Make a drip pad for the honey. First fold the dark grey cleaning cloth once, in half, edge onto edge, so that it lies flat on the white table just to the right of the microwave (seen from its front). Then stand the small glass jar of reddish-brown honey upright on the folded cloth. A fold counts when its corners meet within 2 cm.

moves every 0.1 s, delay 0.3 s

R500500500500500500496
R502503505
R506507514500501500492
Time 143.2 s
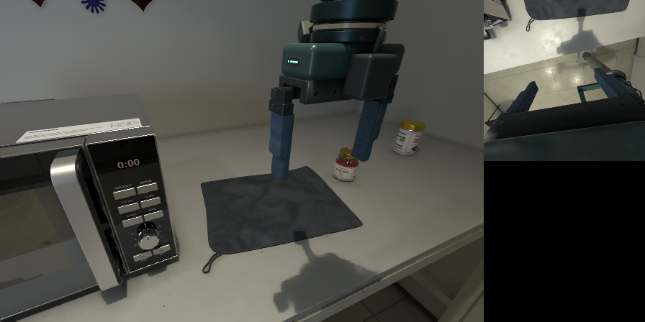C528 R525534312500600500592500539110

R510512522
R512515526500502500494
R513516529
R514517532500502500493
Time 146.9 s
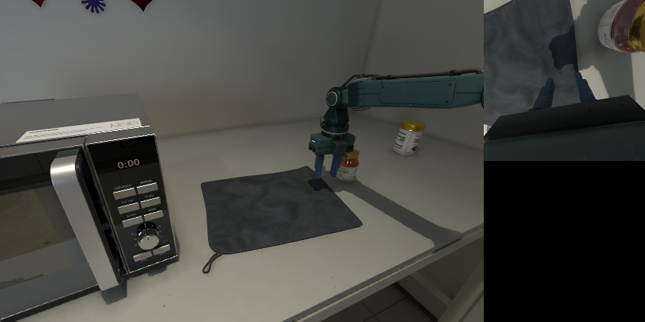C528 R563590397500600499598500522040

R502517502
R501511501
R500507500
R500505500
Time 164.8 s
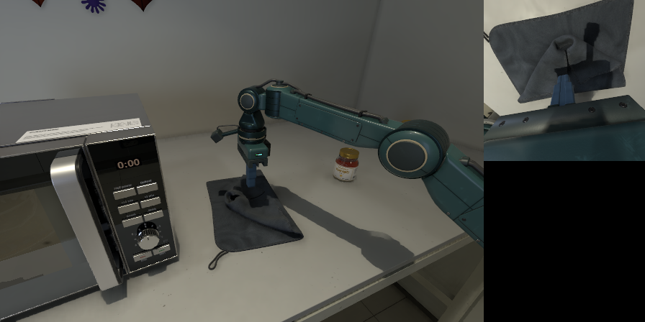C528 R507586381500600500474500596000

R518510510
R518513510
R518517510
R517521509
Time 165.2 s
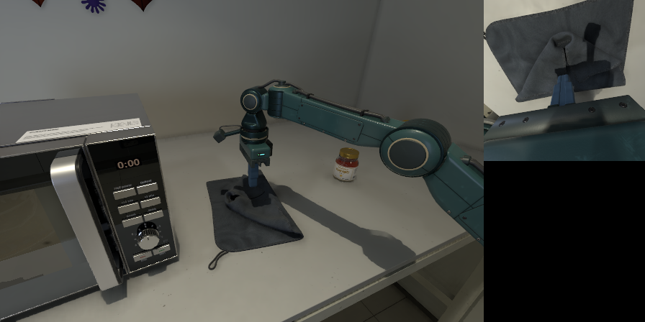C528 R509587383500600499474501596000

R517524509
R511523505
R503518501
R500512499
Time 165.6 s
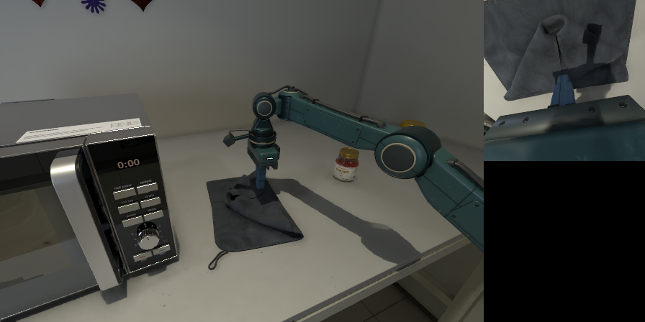C528 R514592386500600500474500596000

R500509500
R498506499
R495503498500500500514
R491501497500500500510
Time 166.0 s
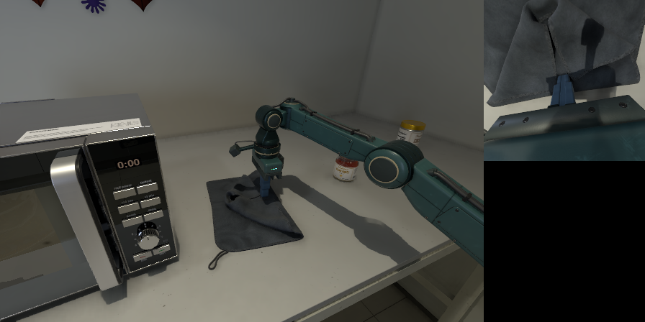C528 R517600388500600500474500597000

R489501497500500500520
R490501497
R491500498500500500520
R492500498
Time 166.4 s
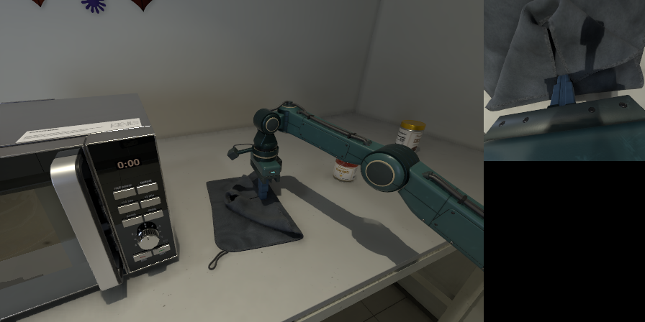C528 R515601387500600500474500597008

R492500498500500500510
R492500498
R492500498500500500510
R492500498
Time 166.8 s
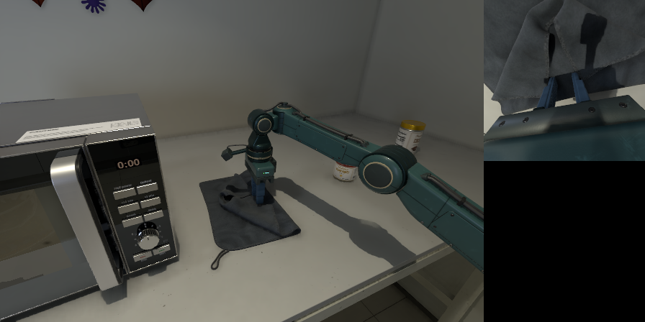C528 R512601386500600500474500597030

R492500498500499500510
R493500498
R493500498500500500510
R492500498
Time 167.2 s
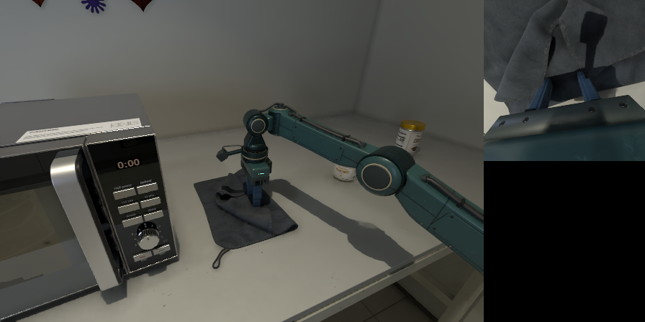C528 R508601385500600500474500597050

R492500498500500500510
R492500498
R493500498500500500510
R492500498
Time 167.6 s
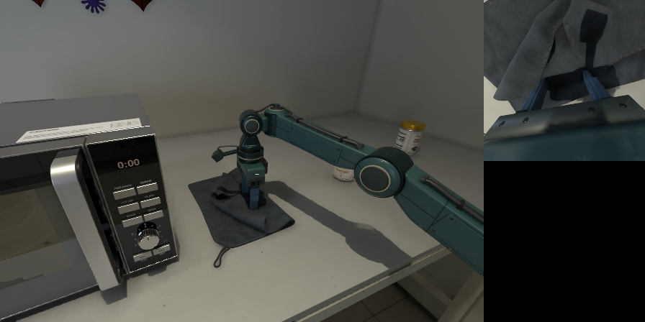C528 R506601384500600500474500596070

R492500498500500500510
R492500498
R493500498500500500510
R493500498
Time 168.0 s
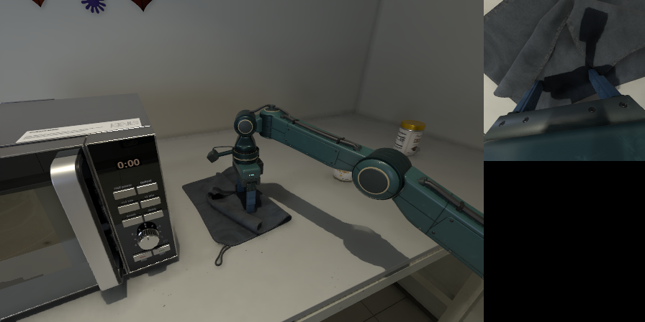C528 R503601383500600500474500596090

R492500498
R492500498
R493500499
R496500500
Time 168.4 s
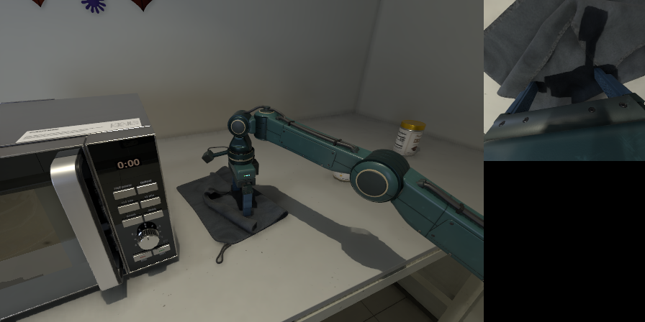C528 R500601383500600500474500596110

hold
hold
hold
R500501500
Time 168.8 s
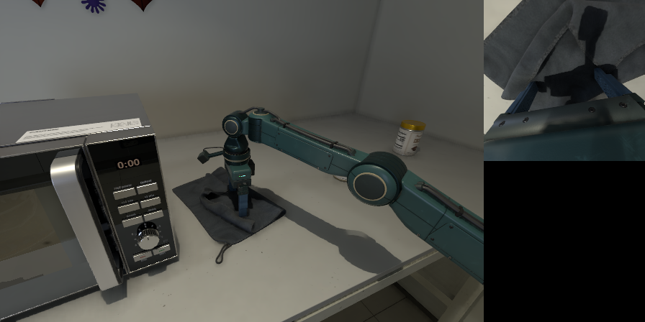C528 R497601382500600500474500596110

hold
R501501499500501500500
R503501497500503500500
R505501497500504500500
R506501496500504500500
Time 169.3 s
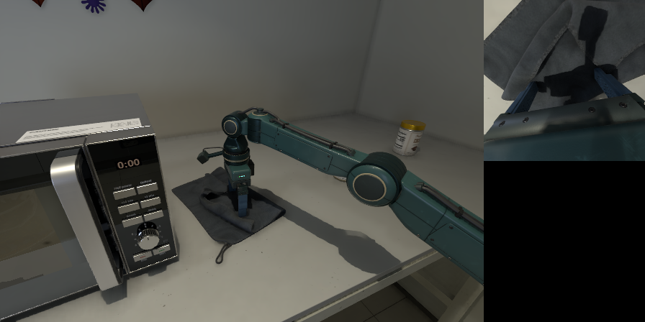C528 R497601382500600500474500596110

R507501496500504500500
R508500495500505500500
R508500495500506500500
R508500494499506500500
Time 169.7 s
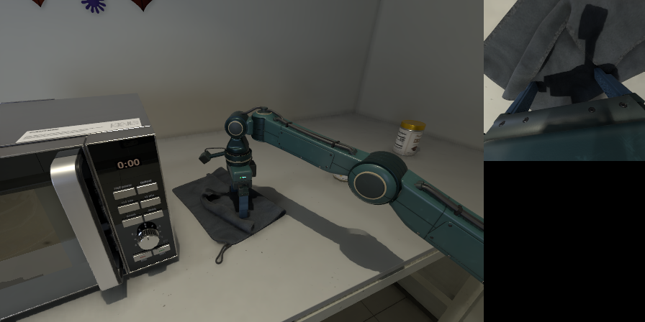C528 R499601381500600500478500598110

R508501494499506500500
R509500495500507500500
R509500495500507500500
R509500494500507500500
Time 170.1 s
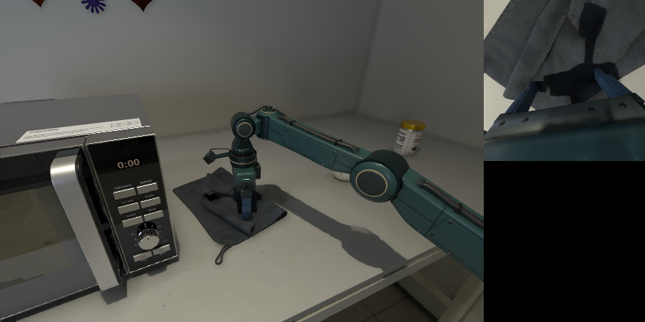C528 R502601379500600500486500599110

R509501494499507500500
R509501495499506500500
R507500496499505500500
R505500497500504499500
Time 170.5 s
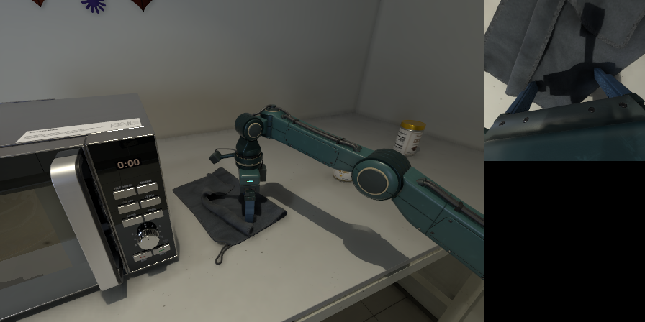C528 R505601377500600501495499600110

hold
R501500499
hold
hold
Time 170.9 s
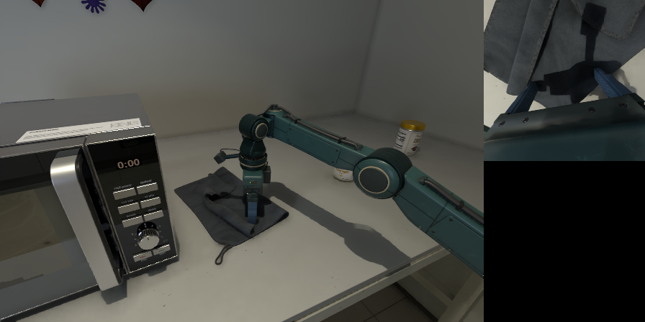C528 R508601376500600500502500600110

hold
R500495500
R500490500
R500485500
R500484500
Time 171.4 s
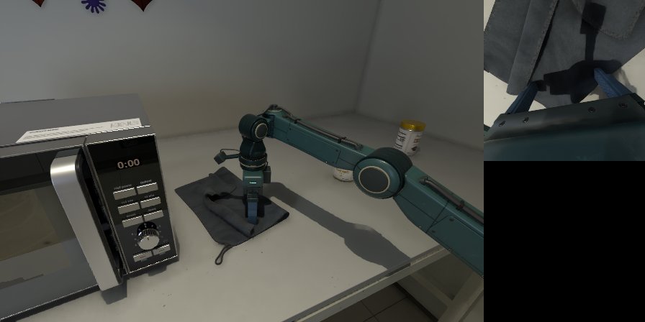C528 R508601375500600500502500600110

R499482500
R499482501
R499483501
R500487501
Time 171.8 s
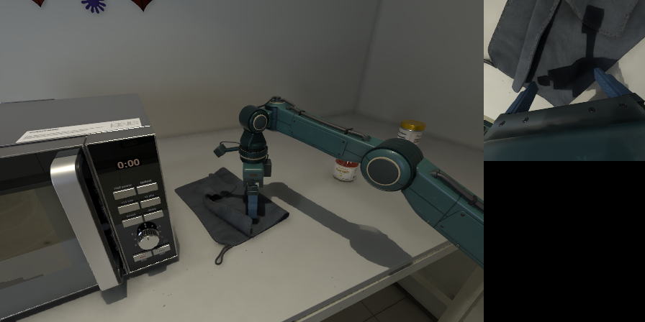C528 R508596375500600500502500600110

R500492500
hold
hold
hold
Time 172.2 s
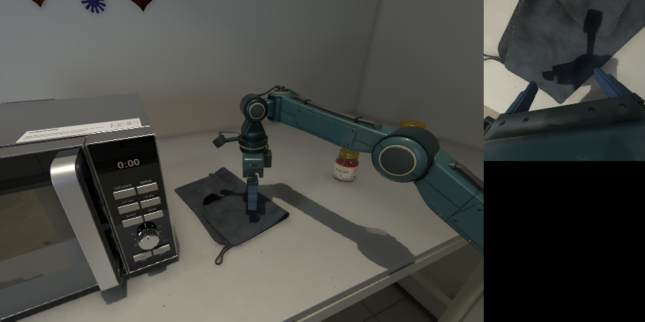C528 R508590376500600500502500600110

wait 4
R499500500499499500500
R499500499499497501500
R498500499499496501500
R498500500499495501500
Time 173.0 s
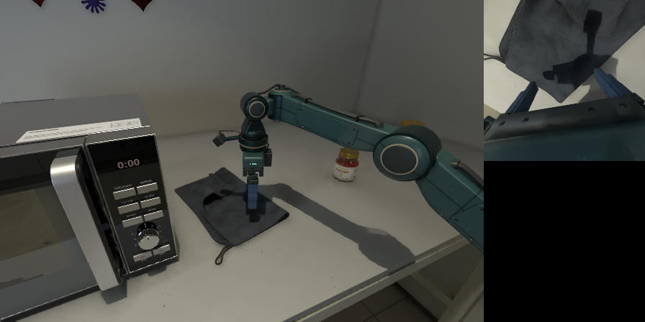C528 R507589376500600500502500600110

R498500499499494500500
R498500499499493500500
R497500500499492501500
R497500500499491501500
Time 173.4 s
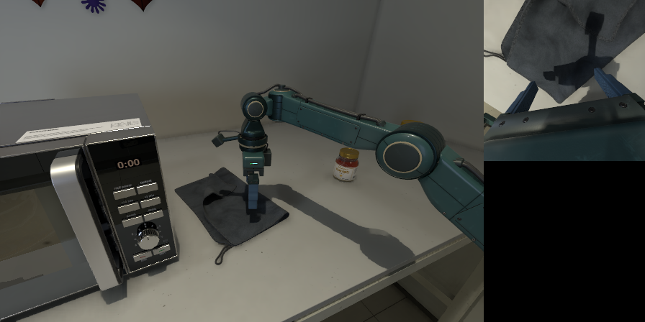C528 R507589375499600498496502600110

R498501501500490501500
R498501501500490501500
R500501502500490501500
R500501502500489501500
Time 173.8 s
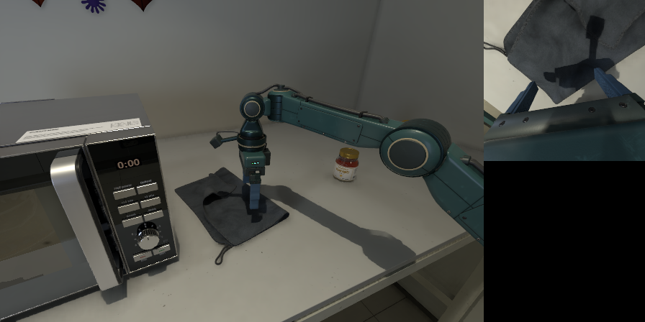C528 R506589375499600497485503599110

R501501502500489501500
R501502502500489501500
R503501503500489500500
R503502503501490500500
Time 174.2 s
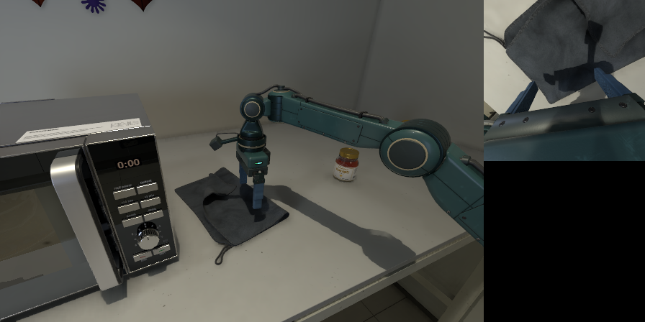C528 R506590376498600497470502595110

R504501503501490500500
R505502503501490500500
R506501503501491500500
R506502503502492499500
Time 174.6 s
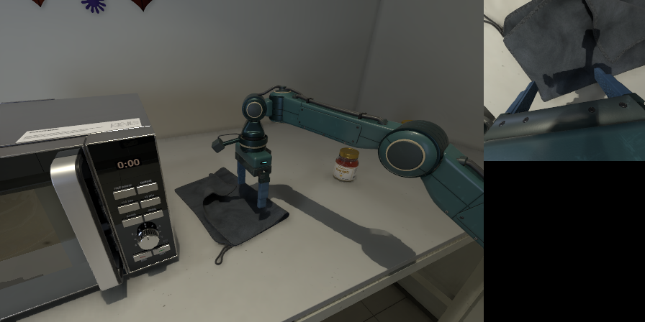C528 R507591377498600497457502590110

R505502502501493499500
R504501501501494499500
R504501501501495499500
R504501501501496499500
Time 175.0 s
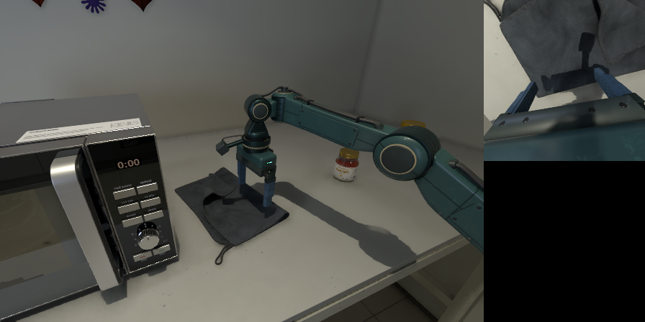C528 R509591378499600499446500584110

R503501501500497500500
R502500500500498500500
hold
hold
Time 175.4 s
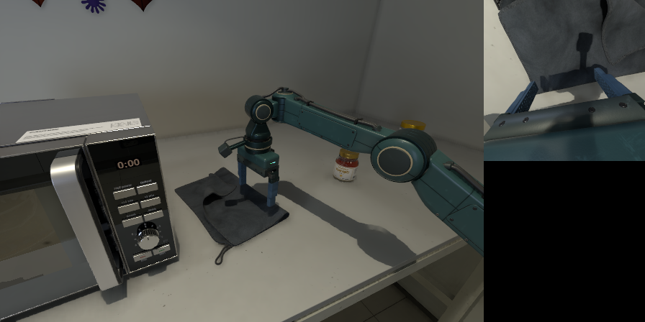C528 R510591379500600500441500580110

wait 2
R499500499
R499500498499500500500
R497499496498500500500
R497498495497500501500
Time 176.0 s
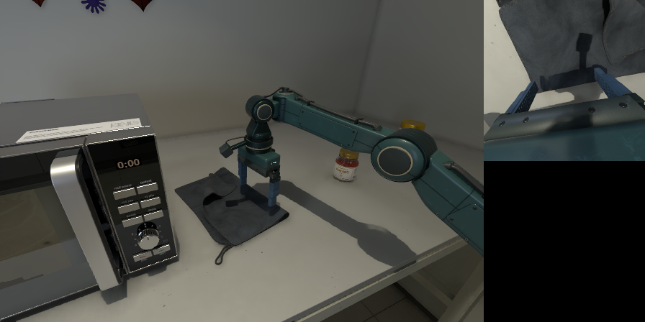C528 R511591379500600500440500580110

R496498493497500501500
R496498493497500502500
R495499493498500502500
R496498494498500502500
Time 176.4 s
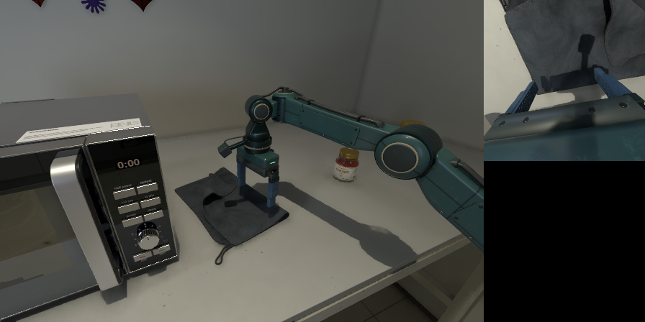C528 R510591377499600497440502580110

R497499494498501501500
R499499494498501501500
R500500495499500501500
R503501496500500501500
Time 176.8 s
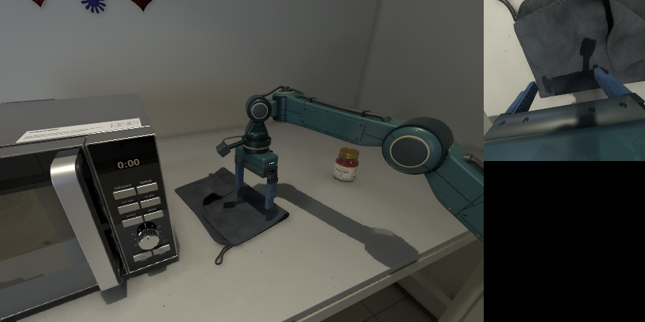C528 R508591374497600494440503580110

R505502498501500501500
R508502499502500500500
R511503499503500499500
R513503498503500499500
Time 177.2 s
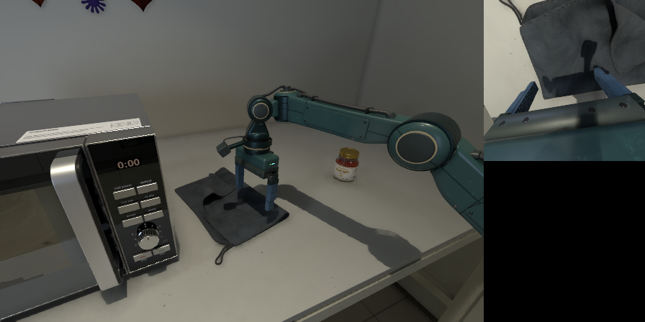C528 R508590372496600492440504580110

R513503499503500498500
R513503499503500498500
R513502499503500499500
R512502498504500500500
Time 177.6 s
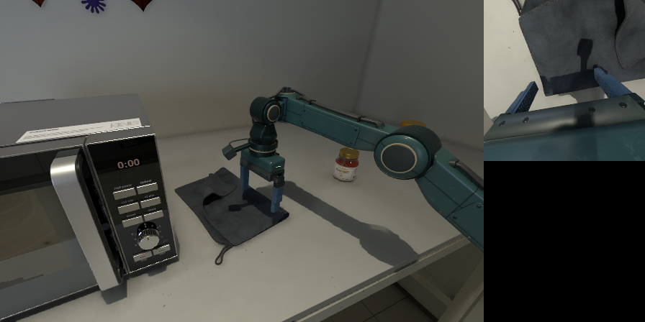C528 R512591372497600496440502580110

R509502498
R506503498
R505503498
R505502498505500503500
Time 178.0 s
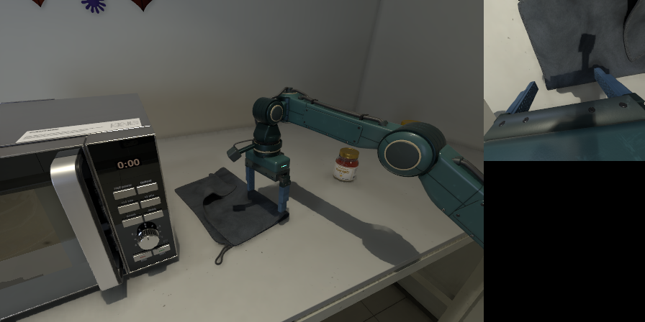C528 R516591372502600496440504580110

hold
hold
R502498498
R501493499
R499489500
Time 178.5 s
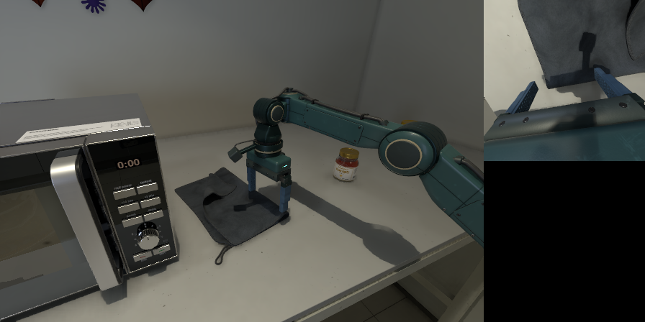C528 R517592372503600496440505580110

R498487501504500504500
R497484502504500503500
R497483503
R496482503502500502500
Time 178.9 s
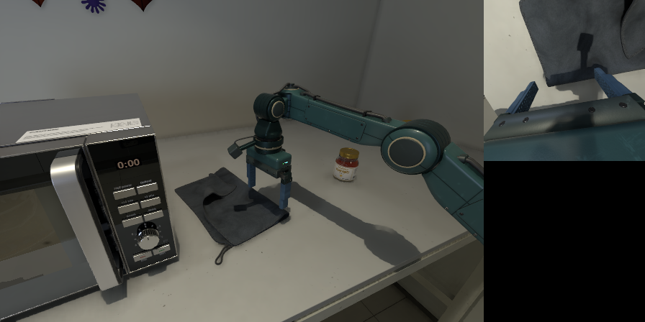C528 R517588373502600498440502580110

R495481504
R495481504501499501500
R495482504
R495482504502500501500
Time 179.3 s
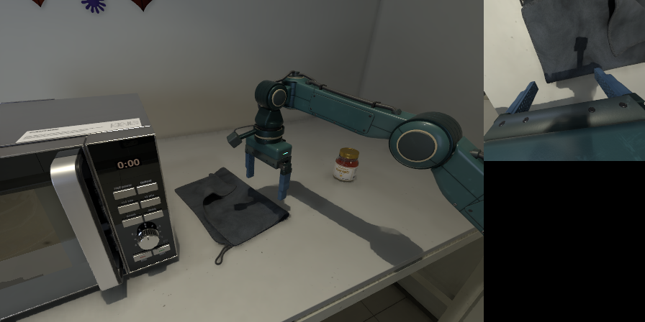C528 R515582374499600502440498580110

R495483503
R496486502
R496488501501500501500
hold
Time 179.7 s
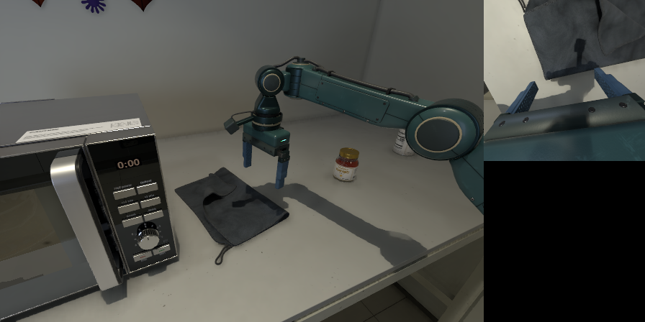C528 R513575375498600503440496580110

hold
hold
R500500500
hold
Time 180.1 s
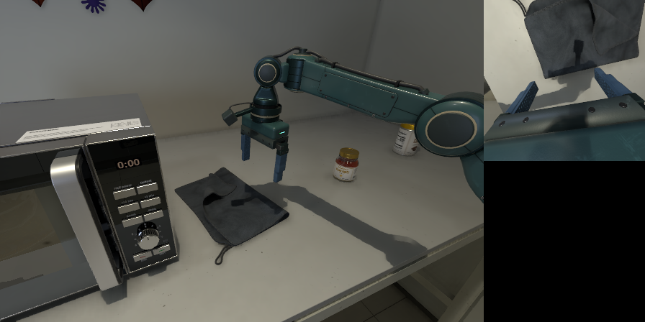C528 R512571376497600504440495580110

R499500502
R498500505499500499500
R497500506498500498500
R497500505498500498500
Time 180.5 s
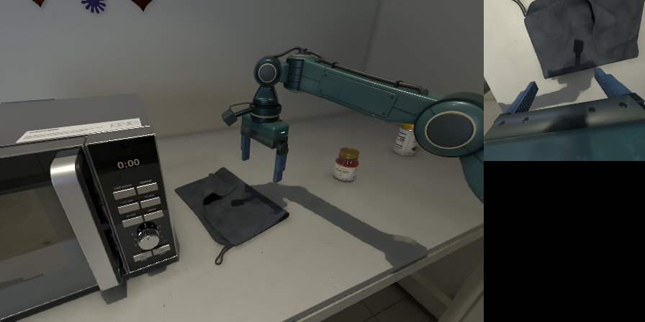C528 R512571376497600504440495580110

R496500506497500498500
R495500505
R497501502498500499500
hold
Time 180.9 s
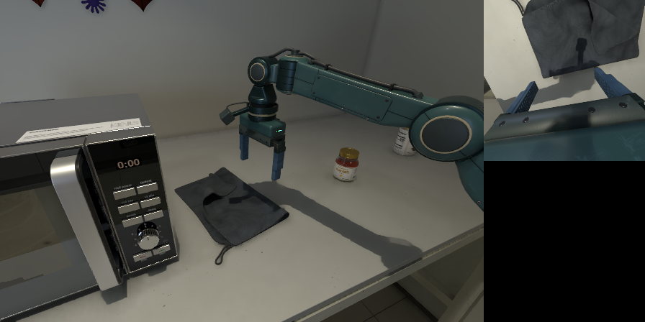C528 R511571378499600502440498580110

R500500500
R500509500
R500526499
R501540498
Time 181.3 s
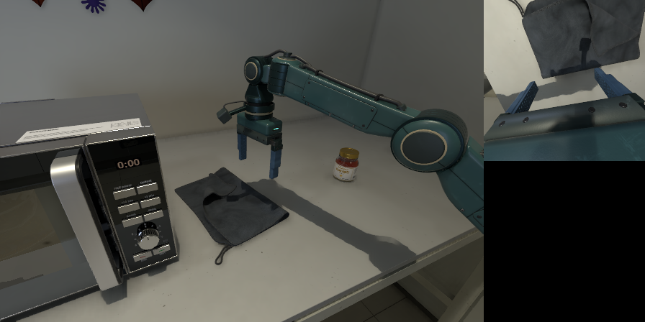C528 R510571378500600500440500580110

R501544498
R502544499
R502544499
R502534500
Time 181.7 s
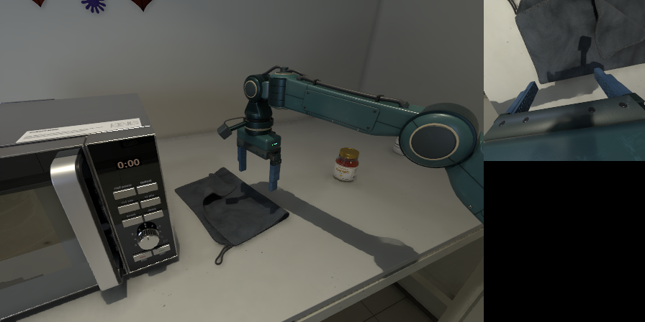C528 R510582378500600500440500580110

R501518500
hold
hold
hold
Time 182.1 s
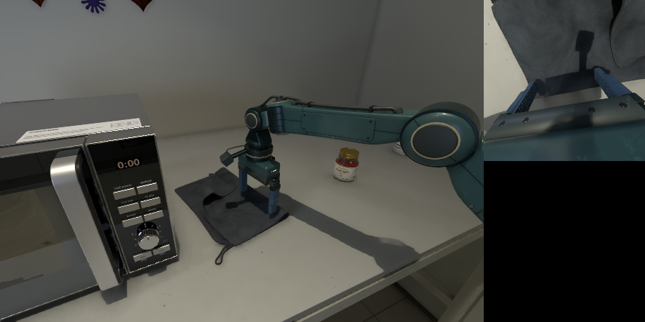C528 R511597378500600500440500580110

hold
R500504500
R500508500
R500509500
R500507499
R500506499
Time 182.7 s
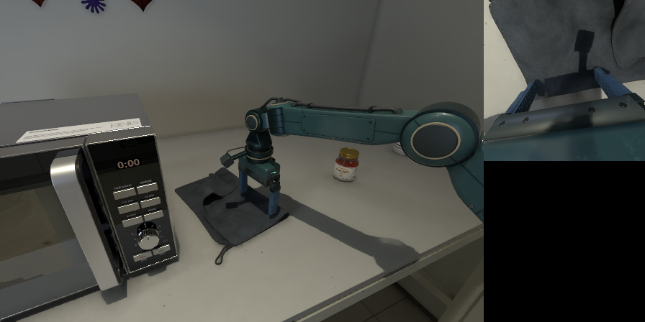C528 R511598378500600500440500580110

R500504500
R500503500
R500502500
hold
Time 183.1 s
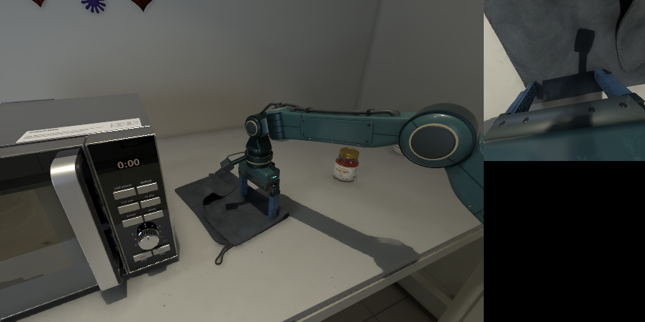C528 R511601378500600500440500580110

hold
R501501499500501500500
R502501497500502500500
R504502496500503500500
R505502495500503500500
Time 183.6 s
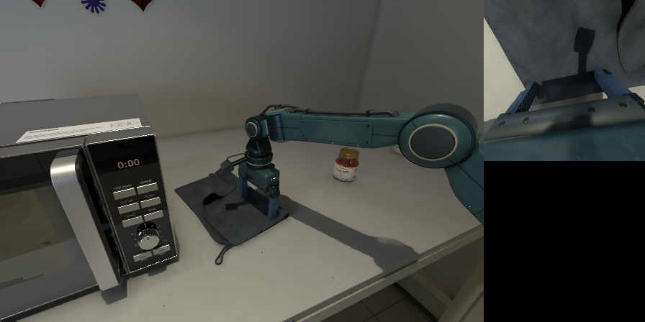C528 R511602378500600500440500580110

R505501495500504500500
R506501495500504500500
R506501494500504500500
R506501494500504500500
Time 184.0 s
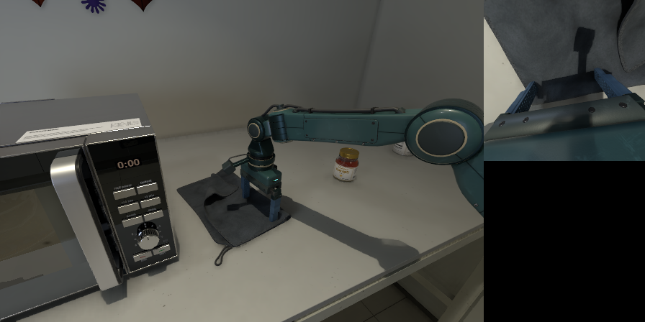C528 R512602376500600500443500582110

R506502493500505500500
R506502493500505500500
R507501493500505500500
R507501493500505500500
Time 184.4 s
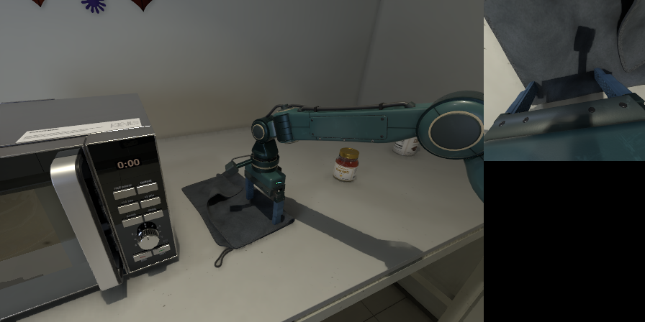C528 R515602374500600500447500585110

R507501493500505500500
R507501493500505500500
R507502493500505500500
R507501493500505500500
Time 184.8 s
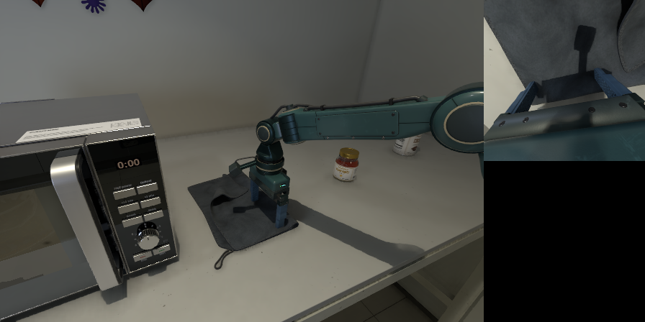C528 R517602371500600500454500589110

R506501494500505500500
R506501494500505500500
R506501494500504500500
R506501494500504500500
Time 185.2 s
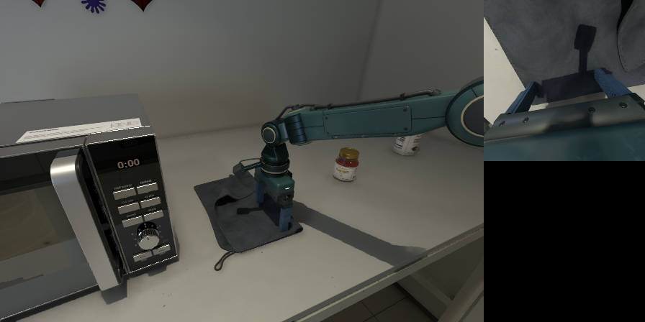C528 R520602369500600500460500591110

R505501495500504500500
R505501495500503500500
R505501496500503500500
R504501496
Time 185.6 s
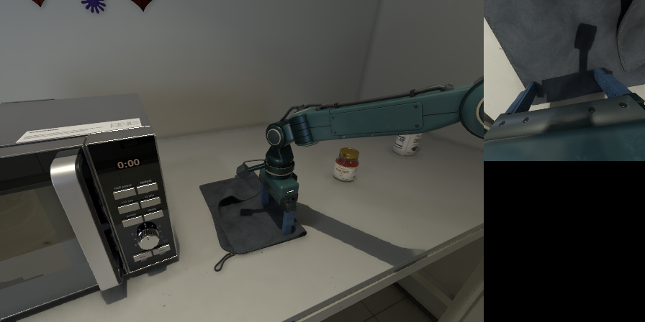C528 R522602366500600500465500594110

R502501498500502499500
hold
hold
hold
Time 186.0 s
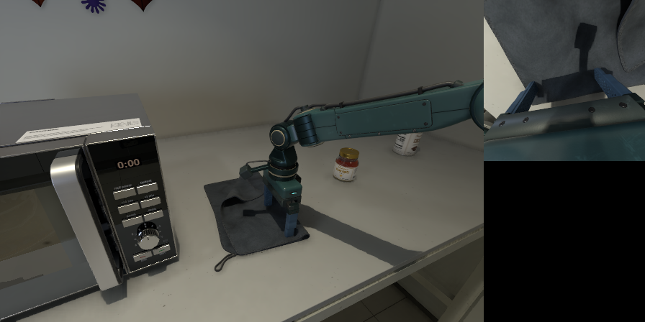C528 R524602365499600500468500595110

R500498500
R500495500
R499490502
R498487504500500501496
R496490509500502501500
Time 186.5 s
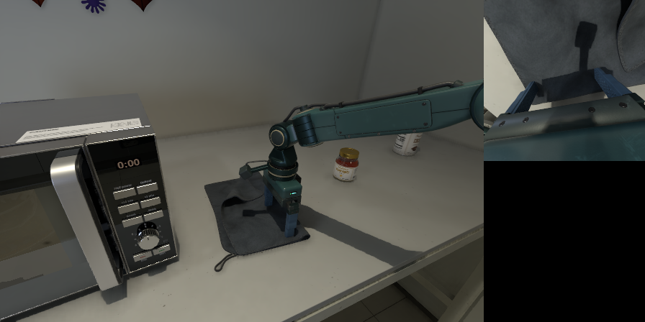C528 R524601365500600500469500595110

R495495513500505500491
R494499517500508500500
R493499519500509500488
R492499522500511500500
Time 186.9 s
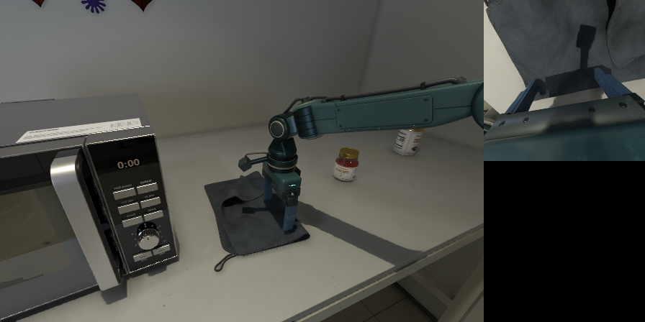C528 R523597366500600500470500595110

R491498524500511500494
R491498525500511500500
R491499525500511500495
R491499523500511500500
